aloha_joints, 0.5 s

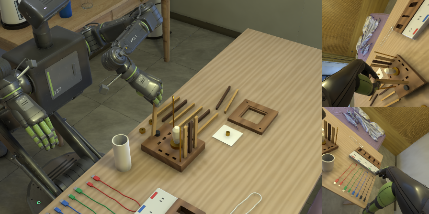R joints 7 115 30 117 -71 78 -142, 368 -327 306, 0 0 -100, 100 0 0, 96, tips 15 -12 123, 21 106 124, 4 106 125, -13 107 122, -28 104 102. L joints 120 13 -98 94 77 -100 65, 497 56 227, 1 44 -90, -100 2 0, 0, tips 15 -38 124, 18 -55 125, 6 -44 64, -10 -41 57, -21 -41 52. Torso joints 258. Base. Camera 1195 -808 1128, -47 61 -64, 80 59 -3
[2.103, 0.227, -1.716, 1.635, 1.346, -1.741, 1.135, 0.00, 0.015, -0.038, 0.124, 0.018, -0.055, 0.125, 0.006, -0.044, 0.064, -0.010, -0.041, 0.057, -0.021, -0.041, 0.052, 0.120, 2.012, 0.526, 2.041, -1.248, 1.366, -2.480, 1.00, 0.015, -0.012, 0.123, 0.021, 0.106, 0.124, 0.004, 0.106, 0.125, -0.013, 0.107, 0.122, -0.028, 0.104, 0.102, 0.258, 0.000, 0.000, 0.000]

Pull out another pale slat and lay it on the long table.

[2.215, 0.484, -1.748, 1.906, 1.436, -1.729, 1.205, 0.00, 0.018, -0.053, 0.119, 0.019, -0.041, 0.119, 0.006, -0.045, 0.063, -0.010, -0.042, 0.056, -0.022, -0.042, 0.050, 0.120, 2.012, 0.525, 2.042, -1.249, 1.365, -2.478, 1.00, 0.015, -0.012, 0.123, 0.021, 0.106, 0.124, 0.004, 0.106, 0.125, -0.013, 0.107, 0.122, -0.028, 0.104, 0.102, 0.258, 0.000, 0.000, 0.000]
